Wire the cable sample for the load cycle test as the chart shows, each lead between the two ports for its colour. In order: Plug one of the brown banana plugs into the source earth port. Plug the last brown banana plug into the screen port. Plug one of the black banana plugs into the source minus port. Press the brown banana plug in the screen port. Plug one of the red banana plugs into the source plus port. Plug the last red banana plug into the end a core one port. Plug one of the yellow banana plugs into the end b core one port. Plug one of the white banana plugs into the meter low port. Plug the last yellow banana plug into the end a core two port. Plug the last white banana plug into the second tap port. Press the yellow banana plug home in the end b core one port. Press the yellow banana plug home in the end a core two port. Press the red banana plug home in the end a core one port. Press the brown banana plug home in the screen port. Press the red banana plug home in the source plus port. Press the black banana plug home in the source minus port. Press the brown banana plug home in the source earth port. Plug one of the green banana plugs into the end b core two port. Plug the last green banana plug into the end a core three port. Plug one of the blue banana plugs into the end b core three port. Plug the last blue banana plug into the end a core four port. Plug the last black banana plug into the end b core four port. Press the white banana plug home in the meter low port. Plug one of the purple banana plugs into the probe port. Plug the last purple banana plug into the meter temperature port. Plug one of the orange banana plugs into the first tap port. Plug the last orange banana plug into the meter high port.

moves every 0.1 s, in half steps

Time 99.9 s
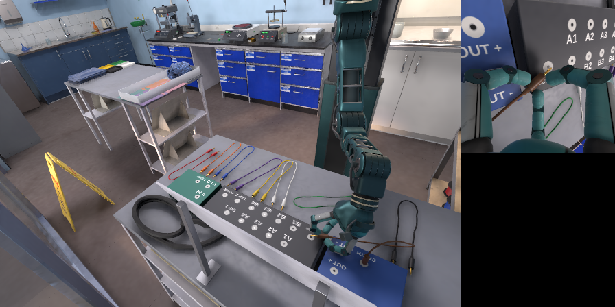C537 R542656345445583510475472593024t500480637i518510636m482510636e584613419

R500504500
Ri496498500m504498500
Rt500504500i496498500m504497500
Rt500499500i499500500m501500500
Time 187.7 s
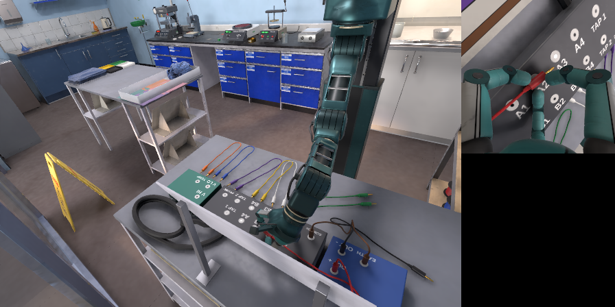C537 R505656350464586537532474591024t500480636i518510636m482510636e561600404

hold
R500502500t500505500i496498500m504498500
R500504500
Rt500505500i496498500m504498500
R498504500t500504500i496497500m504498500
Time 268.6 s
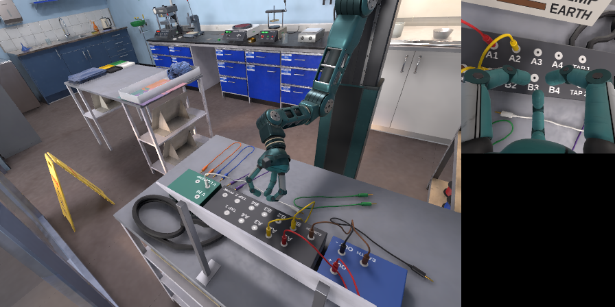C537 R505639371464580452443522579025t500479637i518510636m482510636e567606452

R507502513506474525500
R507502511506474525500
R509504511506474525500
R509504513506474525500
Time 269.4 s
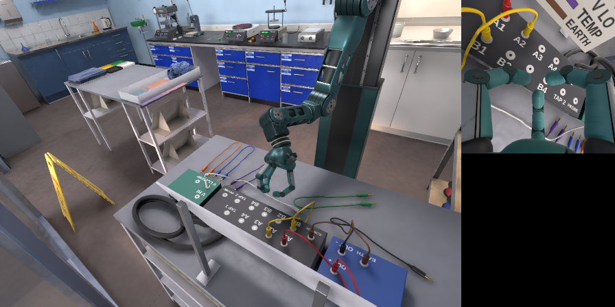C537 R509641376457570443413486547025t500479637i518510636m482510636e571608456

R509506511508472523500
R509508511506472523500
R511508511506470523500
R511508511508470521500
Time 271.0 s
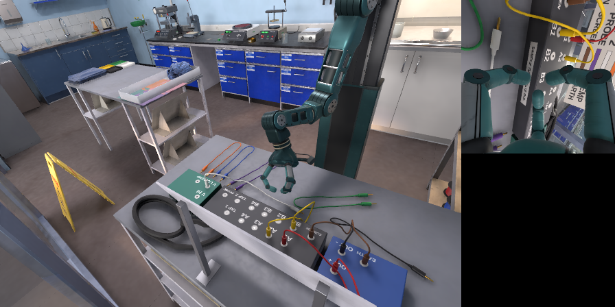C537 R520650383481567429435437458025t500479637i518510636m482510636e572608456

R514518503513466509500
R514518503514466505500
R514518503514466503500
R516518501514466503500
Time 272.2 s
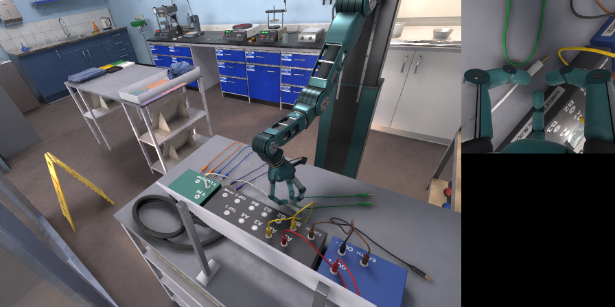C537 R530662384526585454470462413025t500479637i518510636m482510636e558596439

hold
R500498500500500500500
R500500500
hold
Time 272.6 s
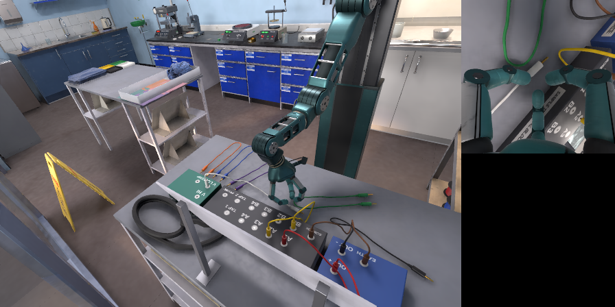C537 R530662384526585454469463413025t500479637i518510636m482510636e557596439

R498508500502500498500
R498518502507500492500
R498526502507502490500
R496526500507502492500
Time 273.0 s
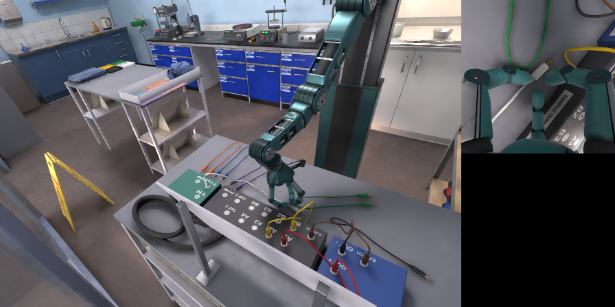C537 R530666384530585457467467412025t500479637i518510636m482510636e554592436

R498520498506500494500
R500512498504500496500
R504508496504500498500
R509504491
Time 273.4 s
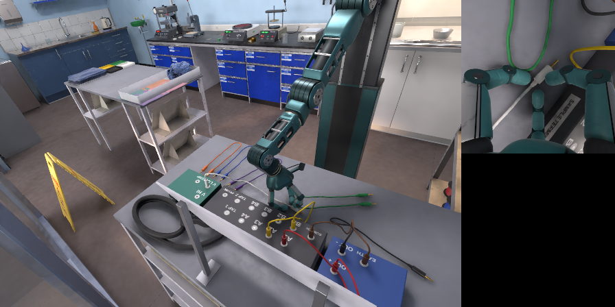C537 R530669383533586460466471410025t500479637i518510636m482510636e549585431

R511502487
R513502489
R511502491
hold
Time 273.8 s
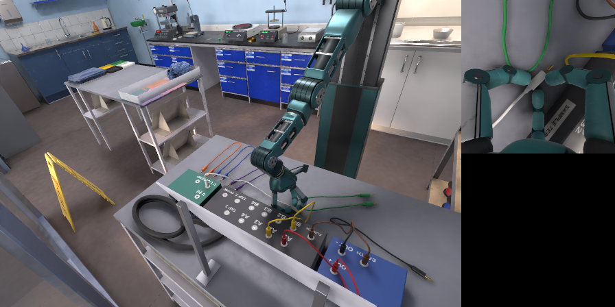C537 R533669381532586461466472410024t500479637i518510636m482510636e549584429

R502502498
hold
hold
R500504500t500505500i496498500m504498500
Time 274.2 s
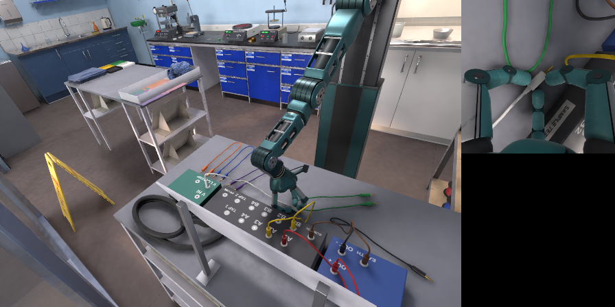C537 R533670381533586461466472410024t500480636i518510636m482510636e549584429

hold
R500504498498500500500i496497500m504498500
Rt500504500i496497500m504498500
Rm504498500
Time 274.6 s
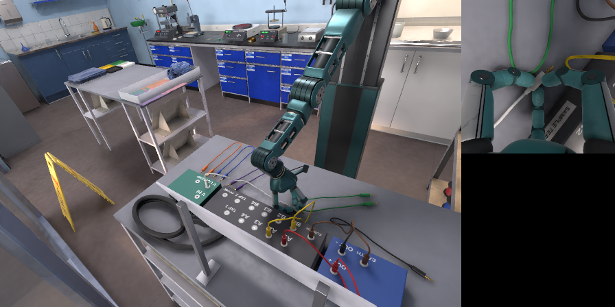C537 R533670381533586460466472410014t500485636i513508637m486508636e549583428

Rt500501499i498499498m502499498
Rt500503498i495497497m505497497
hold
hold
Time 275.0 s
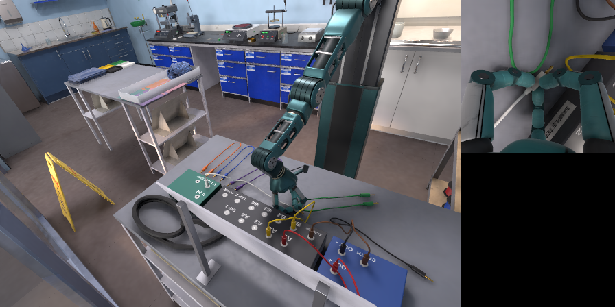C537 R533670381533586460466471410010t500486636i509505634m487508637e549583429

Rm505497497
R498498500
R500490500
R500484500498500502500
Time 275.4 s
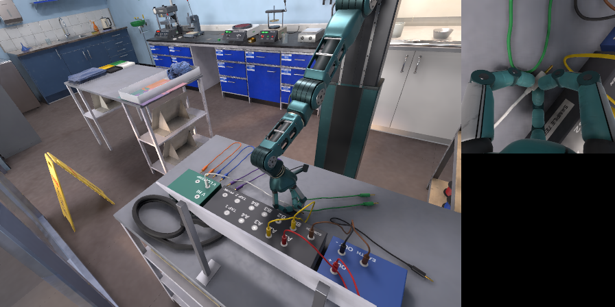C537 R533669381533586460466471410009t500486637i508505634m487507637e550585430

R500482500496498504500i501500501m504498498
R500480502493498508500
R500476504491500509500
R500480504493500508500
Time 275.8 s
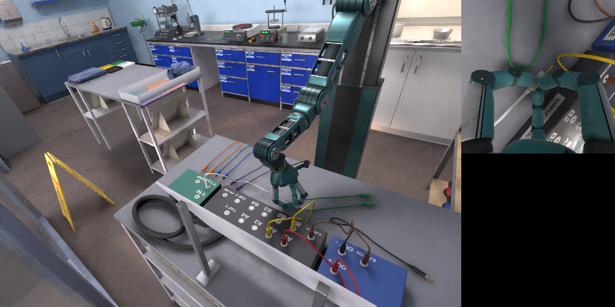C537 R532664382528585456468465412009t500486637i508505634m487507637e556593436

Ri499500500
R500498500498500500500
hold
hold
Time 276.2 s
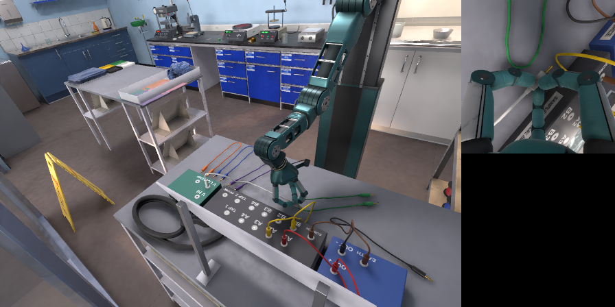C537 R532663382528585455469464412009t500486637i508505634m487507637e557595437

R500500504496502506500
R498498506489508511500
R497496514485518511500
R492494519483526511500
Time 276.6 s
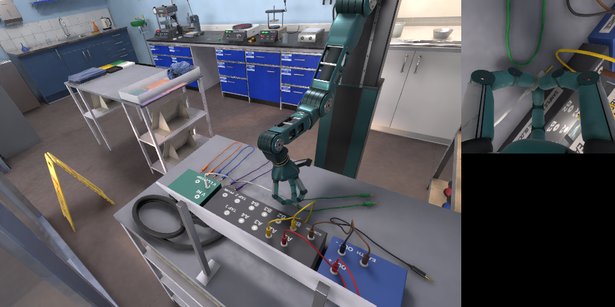C537 R532663383519583448466456417009t500486637i508505634m487507637e562600443

R490494523485532507500
R488492523488534503500
R488494523490534499500
R488494523492536497500
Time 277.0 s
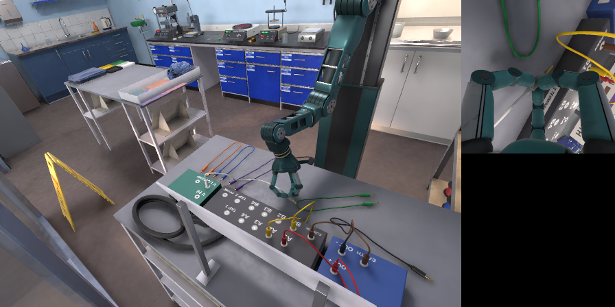C537 R528661388501578438446448434009t500486637i508505634m487507637e569607453

R488494521492536493500
R490494519493536491500
R490496519495536492500
R490496519495534492500
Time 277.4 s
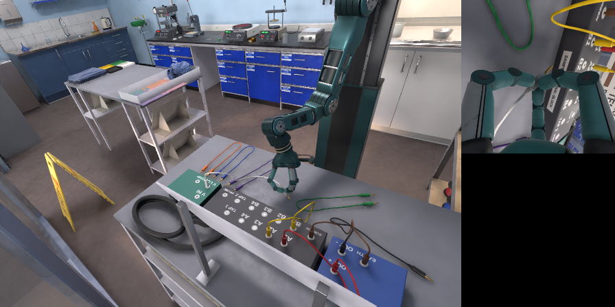C537 R526660392488576436428449454009t500486637i508505634m487507637e574609459

R489496517495534490500
R489494517495534490500
R491496517493534487500
R491496515493534487500
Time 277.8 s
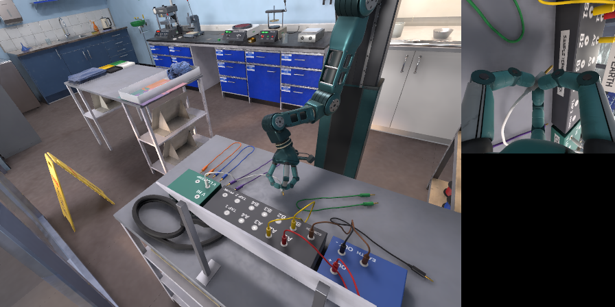C537 R523659396478574437414454477009t500486637i508505634m487507637e577611463

R491494513495534486500
R491494511495534486500
R489494509493534485500
R489496509493532485500
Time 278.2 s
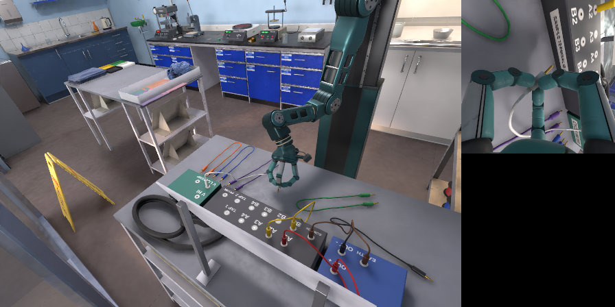C537 R521657399470575440407464501009t500486637i508505634m487507637e579611465

R489496507493532485500
R489496507493532483500
R490494505491532483500
R490494503491530483500
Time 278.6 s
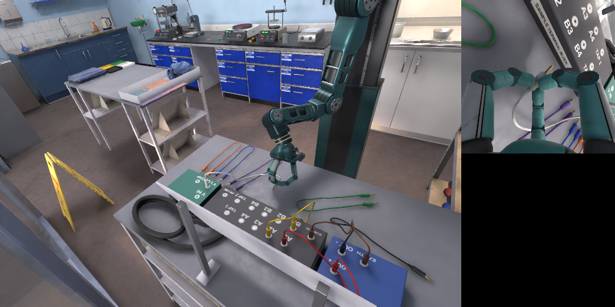C537 R518656400465575444406476525009t500486637i508505634m487507637e581612467

R490494501491530481500
R488494501491532481500
R488494499491530481500
R488492497492528479500
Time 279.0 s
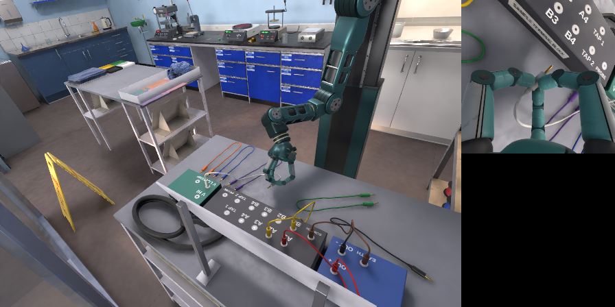C537 R516655400464577447412491547009t500486637i508505634m487507637e581612467

R488492497492530479500
R486492497492530479500
R486492495490528479500
R486492495490528479500
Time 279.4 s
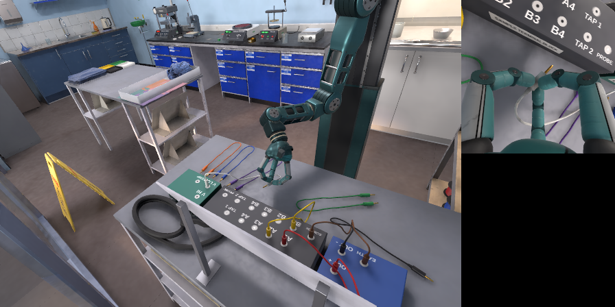C537 R513653399466579450425509565009t500486637i508505634m487507637e580612467

R485492493492528477500
R483490491492528477500
R483490491490526477500
R485490491490526475500
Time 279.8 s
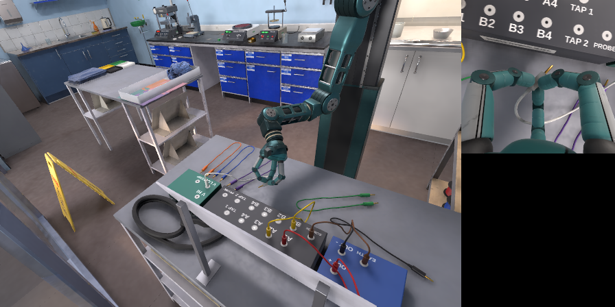C537 R510652398470582451442526578009t500486637i508505634m487507637e578611466

R485490491492526475500
R483490491492524475500
R481492490492524475500
R481492490492526475500
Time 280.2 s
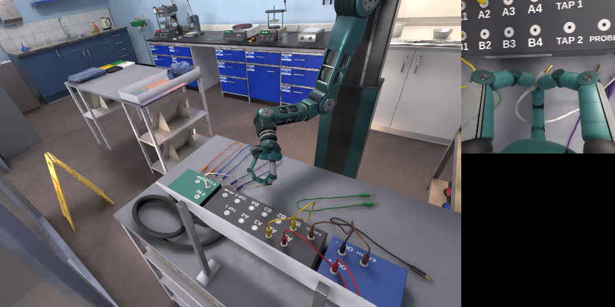C537 R506650396476584451464539585009t500486637i508505634m487507637e574610465

R479490488492526473500
R479490488492524473500
R479492488492522473500
R479492488492522473500
